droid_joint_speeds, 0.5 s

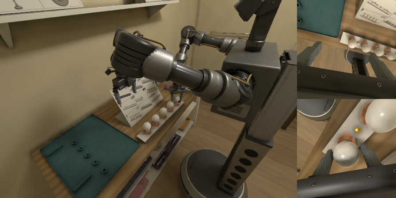R joints 105 -1 -127 112 -50 1 -119, 418 -50 77, 0 0 -100, 68 73 0, 63. L joints 129 41 -120 98 -84 28 140, 521 360 323, 0 0 -100, 0 -100 0, 110. Torso joints 746. Base. Camera 65 755 722, 50 -63 -59, -81 -58 -7

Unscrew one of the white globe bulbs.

[-0.09, 0.08, 0.17, 0.00, -0.20, -0.02, 1.85, 0.43, 0.01, -0.01, 0.00, -0.01, -0.01, 0.02, -0.01, 0.00, -0.008, 0.000, 0.000, 0.000]
